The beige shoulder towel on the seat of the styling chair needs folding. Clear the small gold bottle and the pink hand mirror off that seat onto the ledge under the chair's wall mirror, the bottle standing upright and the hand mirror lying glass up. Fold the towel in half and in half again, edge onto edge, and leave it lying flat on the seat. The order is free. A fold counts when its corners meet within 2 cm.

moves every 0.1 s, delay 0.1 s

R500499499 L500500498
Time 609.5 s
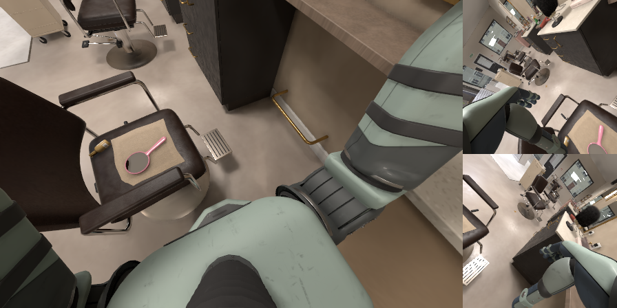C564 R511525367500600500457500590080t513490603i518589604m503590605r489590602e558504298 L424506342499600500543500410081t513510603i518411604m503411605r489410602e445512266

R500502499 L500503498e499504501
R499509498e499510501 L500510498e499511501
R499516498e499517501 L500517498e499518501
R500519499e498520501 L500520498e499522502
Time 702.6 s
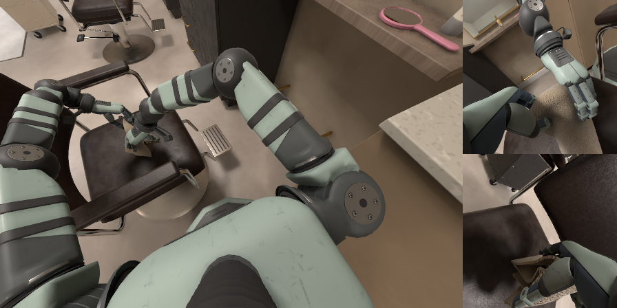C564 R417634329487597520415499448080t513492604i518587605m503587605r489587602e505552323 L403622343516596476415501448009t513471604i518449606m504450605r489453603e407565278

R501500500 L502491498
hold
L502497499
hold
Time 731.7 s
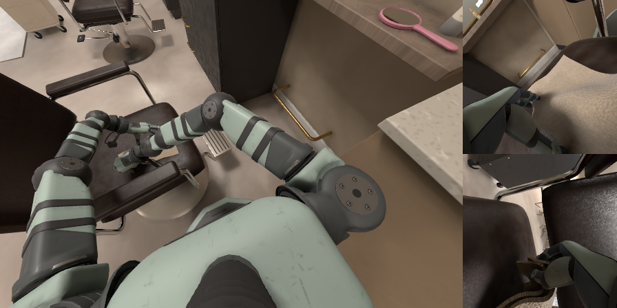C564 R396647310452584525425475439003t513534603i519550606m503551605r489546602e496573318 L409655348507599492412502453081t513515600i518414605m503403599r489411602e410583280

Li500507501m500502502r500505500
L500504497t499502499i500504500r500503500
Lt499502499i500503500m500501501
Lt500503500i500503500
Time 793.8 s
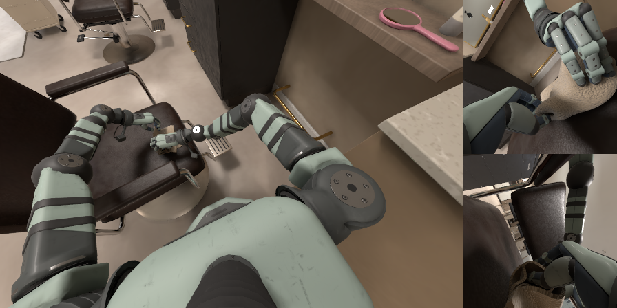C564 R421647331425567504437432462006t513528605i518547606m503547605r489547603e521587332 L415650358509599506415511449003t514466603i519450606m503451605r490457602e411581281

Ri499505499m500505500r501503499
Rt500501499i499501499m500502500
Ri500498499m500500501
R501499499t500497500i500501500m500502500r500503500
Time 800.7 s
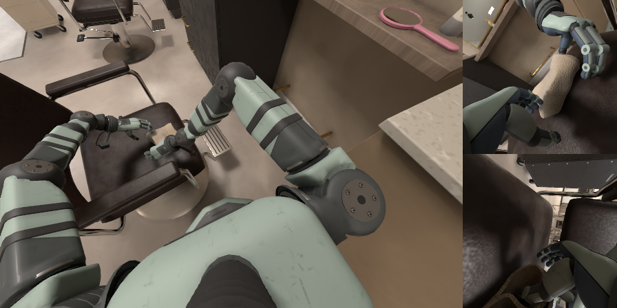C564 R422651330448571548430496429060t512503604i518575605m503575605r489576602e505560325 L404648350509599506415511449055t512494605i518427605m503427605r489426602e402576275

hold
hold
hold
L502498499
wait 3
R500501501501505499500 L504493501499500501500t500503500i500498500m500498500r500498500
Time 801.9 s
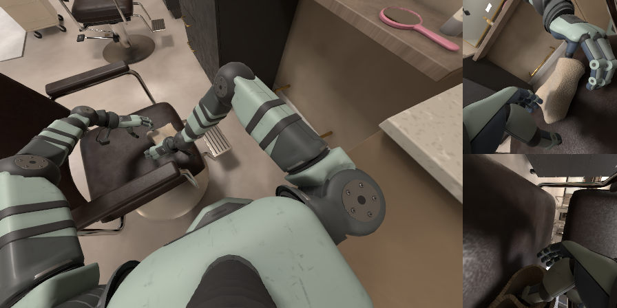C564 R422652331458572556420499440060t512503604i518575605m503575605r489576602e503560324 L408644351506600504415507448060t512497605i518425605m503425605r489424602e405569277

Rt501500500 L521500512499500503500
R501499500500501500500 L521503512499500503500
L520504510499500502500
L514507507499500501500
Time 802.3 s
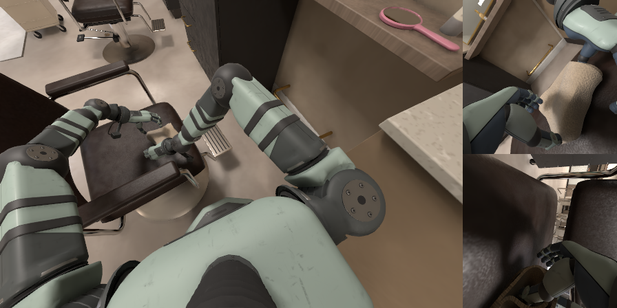C564 R422652331461572558417500444060t513503604i518575605m503575605r490576602e503559323 L417645357501600501414502448060t512497605i518425605m503425605r489424602e410570281

L508510504
L505512501
L503511500500500501500
L502510499
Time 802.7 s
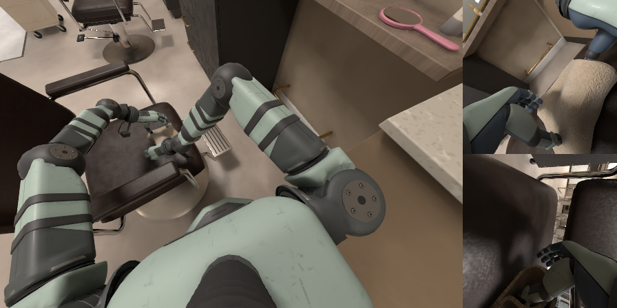C564 R422652331461572558417500444060t513503604i518575605m503575605r489576602e503559323 L419649358501600501414501448060t512497605i518425605m503425605r489424602e413575283

L501508499
Lt501499500
hold
hold
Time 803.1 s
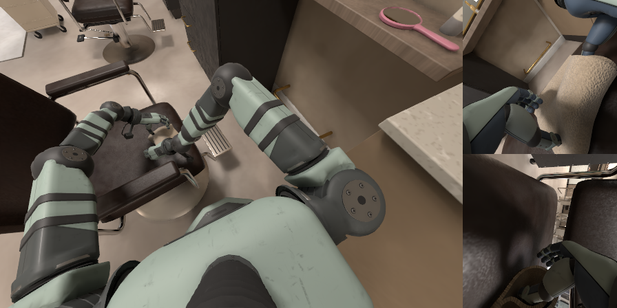C564 R422652331461572558417500444060t513503604i518575605m503575605r489576602e503559323 L419652359500600501414500448060t512497604i518425605m503425605r489424602e414577283

L501502498
Lt501499500
R502499501 Li500499500
R504500503
R506500505
R506500505
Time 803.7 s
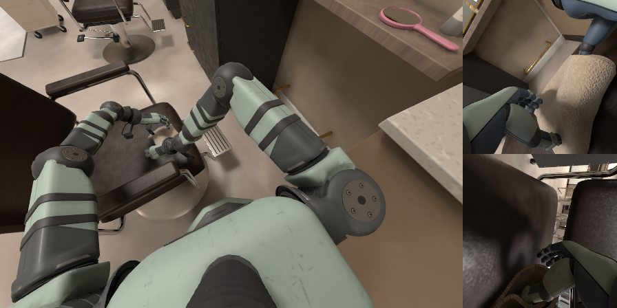C564 R423652332461572558417500444060t513503604i518575605m503575605r490576602e504559324 L419652359500600501414500448060t512497604i518424605m503425605r489424602e414577283

R506499505
R506499505
R505499504 Lt502499501
hold
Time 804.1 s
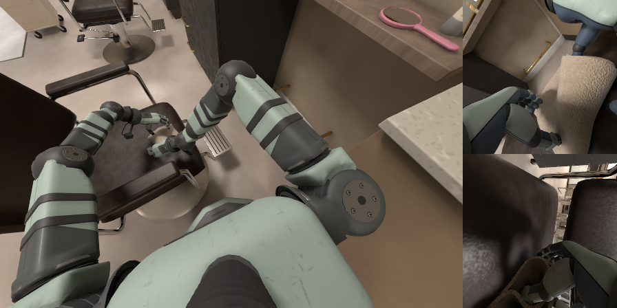C564 R426652335461572558417500444060t513503604i518575605m503575605r489576602e505559325 L419652359500600501414500448060t512497604i518424605m503425605r489424602e414577283

hold
Li499499499
Lt501499500i499500500m500501500r500501500
R503500500500498500500 Lt500492500i500505500m500503500r500504500
R506500499500494500500 Lt500485500i500509501m500505500r500506500
R508499497500491500500 Lt501485499i500509500m500505499r500506500
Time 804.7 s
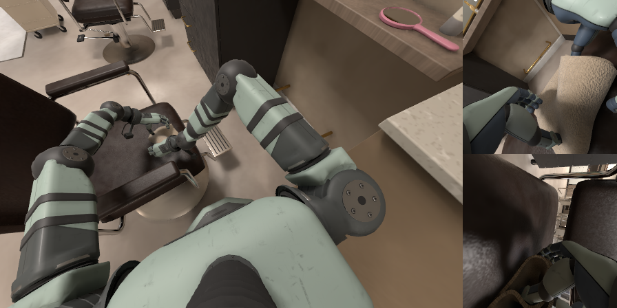C564 R427652335459572556420500441060t513503604i518575605m503575605r489576602e506559326 L419652359500600501414500448053t512493605i517428605m503427605r489427602e414577283

R509499493500490500500 Lt501490500i500506500m500504500r500505500
R509499489500490500500t500499500i500501500m500501500r500501500 Lt500494499i500505499m500504500r500506500
R509500489500489500500 Lt500497499m500504500r500507500
R509500488500489500500i500501500m500501500r500501500
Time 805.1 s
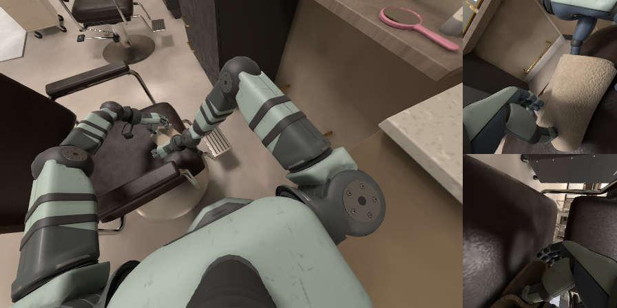C564 R430652331452572550428500430061t513503604i518576605m503576605r489576602e508558327 L419652359500600501414500448043t512488605i517432605m503432605r489434602e414577283

R509500488499490499500 Lt500498500m500503500r500504500
R509499488499489499500t500499500i500501500m500501500r500501500
R509499488499489499500 Lt500498500m500501500r500502500
R509499488499489499500t500499500i500501500
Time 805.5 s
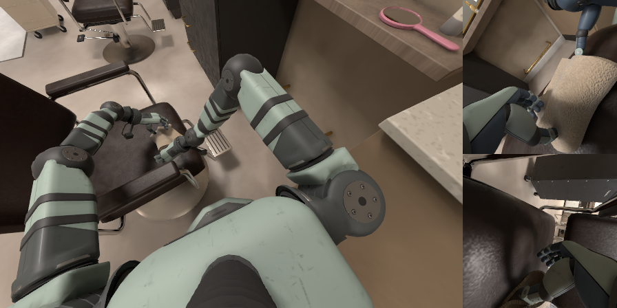C564 R433652326445573541440500420062t513502604i518577605m503577605r489577602e509557327 L419652359500600501414500448042t512489604i517433605m503435605r489439602e414577283

R509499487499489499500e504501503 Lt500499500
R508499491499492499500
R504499495
R501500499500499499500
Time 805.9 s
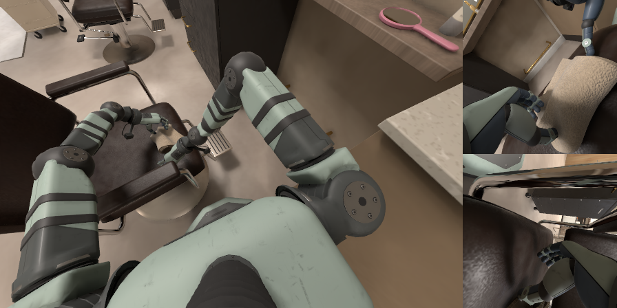C564 R436652321441574532452500412063t513501604i518577605m503577605r489578602e510556328 L419652359500600501414500448042t512489604i517433605m503435605r489440602e414577283

hold
Li500501500
Lt501500500i500500501m500499500r500499500
Lt500504501i500496501m500495501r500492501
Lt500508500i500491500m500490500r500486500
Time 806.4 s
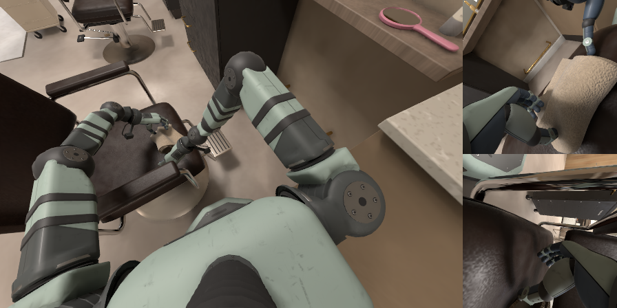C564 R436652321442575532452500412063t513501604i518577605m503577605r489578602e510556328 L419652359500600501414500448043t512489604i517433605m503434605r489439602e414577283

Lt500509500i500491500m500489500r500485500
Lt501509500i500492500
Lt501509500i501494500
Li501496499
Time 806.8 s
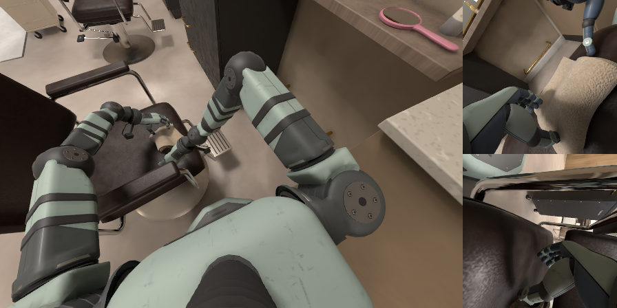C564 R436652321442575532452500412063t513501604i518577605m503577605r489578602e510556328 L419652359500600501414500448060t512496605i517423606m503423605r489423602e414577283

Lt501506499r500499500
Lt501502500i500498500m500501500r500500499
Lt501492501i499504501m500503500r500504500
Lt501493501i499504501m500502500
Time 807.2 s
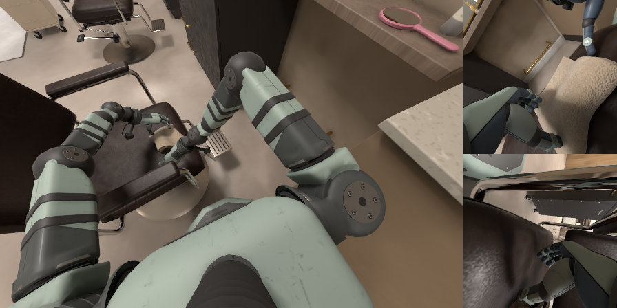C564 R436652321442575532452500412063t513501604i518577605m503577605r489578602e510556328 L419652359500600501414500448064t512499605i518421606m503423605r489423602e414577283

Lt501497500i500502500m500500499r500501500
L501499498t501502500i500499500m500497500r500496500
L501497498t500504499r500495500
L501494498
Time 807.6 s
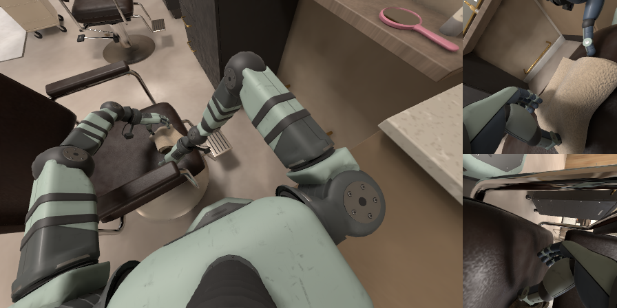C564 R436652321442575532452500412063t513501604i518577605m503577605r489578602e510556328 L419652359500600500414500448063t512498605i517422606m503422605r489422602e414577283

L501490498t501503499
L501486499
L501483499t501501500
L501485499
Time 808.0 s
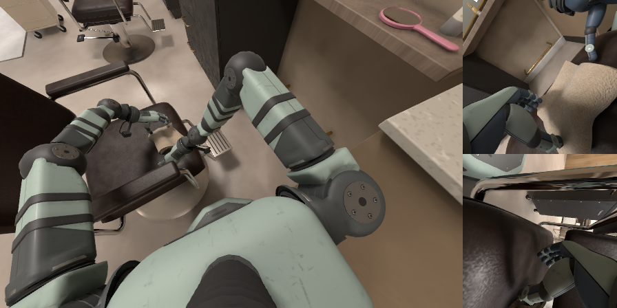C564 R436652321442575532452500412063t513501604i518577605m503577605r489578602e510556328 L419647358500600500414500448066t513501604i517422606m503422605r489421602e413572283

Lt500499501
hold
Lt500499500
hold
R503493501497501500500t500503500i500497500m500497500r500497500
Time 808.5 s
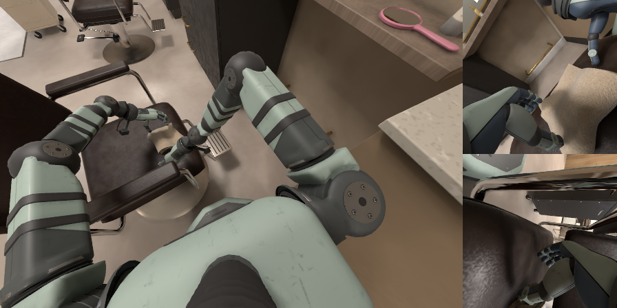C564 R436652321442575532452500412063t513501604i518577605m503577605r489578602e510556328 L419645358500600500414500448066t513500605i517422606m503422605r489421602e412570283

R506483503491502498500t500505500i500498500m500499500
R508476505487503496500t500501500i500499500m500499500r500499500
R509475506486503496500t500503500i500497500m500496500r500497500
R509481511486503496500t500505500i500495500m500495500r500495500
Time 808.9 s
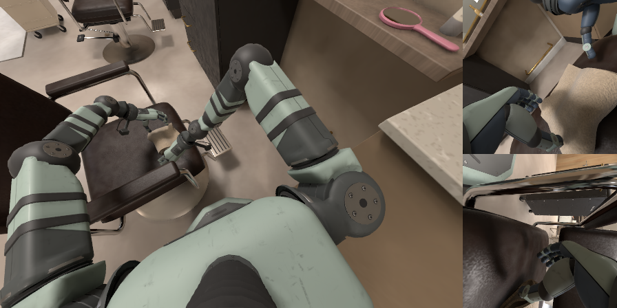C564 R439645322446581523449490415059t513504604i518575605m503575605r489575602e515551329 L419645358500600500414500448066t513500604i517422606m503422605r489421602e412570283

R508491519487503496500m500495500
R507498524487503496500t500505500i500495500m500495500r500495500
R507501526487503496500t500504500i500495500m500495500r500495500
R506503523489503497500t500504500i500495500m500495500r500495500
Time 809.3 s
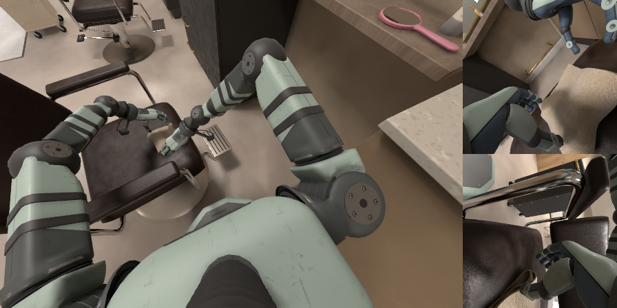C564 R442642330452587509444477420047t513510604i518569605m503569605r490569602e521556333 L419645358500600500414500448066t513500604i517422606m503422605r489421602e412570282

R502505516493502498500t500504500i500495500m500496500r500496500
R499507511495501499500t500504500i500496500m500496500r500496500
R498508510496501499500t500501500i500499500m500499500
R499506508497501499500t500507499i500496499m500498499
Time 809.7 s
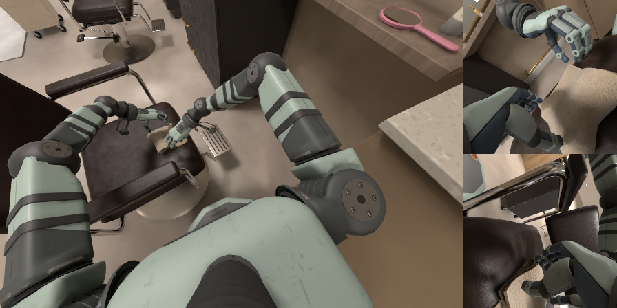C564 R443645337455589500441470425037t513514604i518564605m503564605r490564602e523564335 L419645358500600500414500448066t513500604i517422606m503422605r489421602e412570282

Rt500502500i500499500m500499500
R501500500t500505500i500497500m500498500
Rt500498500i500501500m500500501
hold
